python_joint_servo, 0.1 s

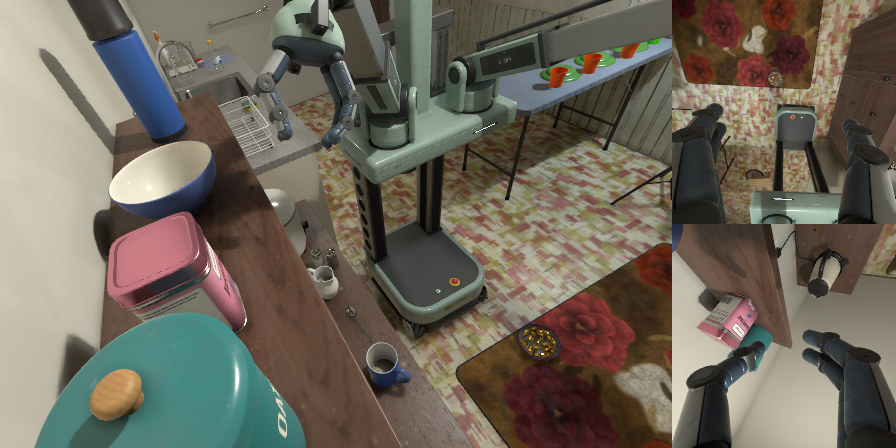R joints 40 133 257 4 -86 -132, 578 -588 1520, 61 -41 -68, 10 89 -45, 41, tips 0 -29 145, 12 28 146, -12 28 146. L joints 0 115 276 0 -115 90, 683 170 1268, 0 0 -100, 0 -100 0, 126, tips 0 75 145, 12 -74 147, -12 -74 147. Torso joints 713. Camera 934 -685 1715, -69 20 -69, 43 89 -17
right.servo_j([0.696, 2.324, 0.257, 0.074, -1.497, -2.305])
right.gripper.move(0.041)
right.move_thumb(0.000, -0.029, 0.145)
right.move_index(0.012, 0.028, 0.146)
right.move_middle(-0.012, 0.028, 0.146)
left.servo_j([0.000, 2.001, 0.276, 0.000, -2.001, 1.570])
left.gripper.move(0.126)
left.move_thumb(0.000, 0.075, 0.145)
left.move_index(0.012, -0.074, 0.147)
left.move_middle(-0.012, -0.074, 0.147)
torso.move(0.713)

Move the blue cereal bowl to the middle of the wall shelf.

right.servo_j([0.654, 2.323, 0.255, 0.078, -1.489, -2.304])
right.move_thumb(0.000, -0.030, 0.145)
right.move_index(0.012, 0.029, 0.146)
